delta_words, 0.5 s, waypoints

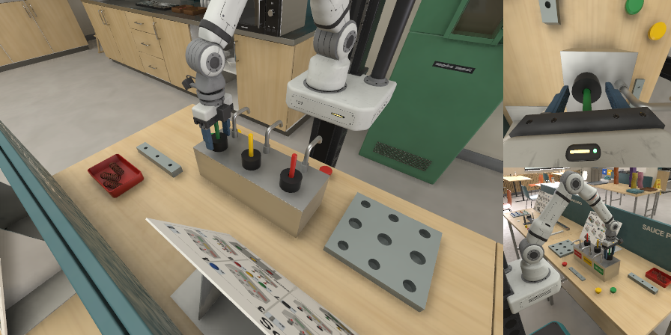R -105 399 534, 1 100 0, 54 0 84, 68. Base. Camera 556, -1 70 72, 100 2 0

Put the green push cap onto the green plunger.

R left 2 up 81 away 2 ccw 10
